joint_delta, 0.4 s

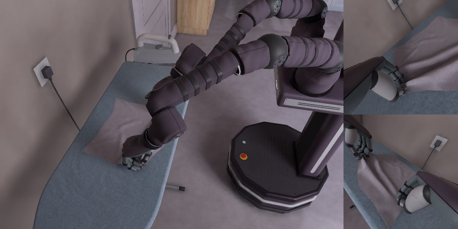R joints -47 81 -1 54 -44 22 64, 638 403 895, -5 28 -96, 93 35 6, 0, tips 14 49 136, 17 54 142, 4 48 139, -12 43 134, -27 47 121. L joints 32 52 -9 45 21 45 -52, 658 650 894, -1 0 -100, -100 0 1, 0, tips 15 -39 138, 21 -51 140, 4 -48 139, -12 -44 136, -27 -47 121. Torso joints 530. Camera 437 1115 1622, 16 -69 -71, -97 -22 -1

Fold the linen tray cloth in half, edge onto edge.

R496463461579511451514500t505521489i501477489m501493497r500502502l500500500 L472466489576506459500500t503472487i497519491m500508496r500500500l500500500
